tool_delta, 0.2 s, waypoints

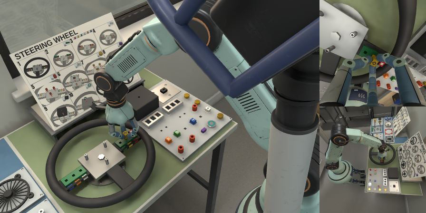R -157 744 676, 3 100 2, 71 -3 70, 15, tips 0 -10 146, 16 9 146, -15 8 147. Base. Camera 823, -3 68 74, 100 5 0

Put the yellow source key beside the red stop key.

R500500501498499499485t500505498i489497495m510497496 B500500500
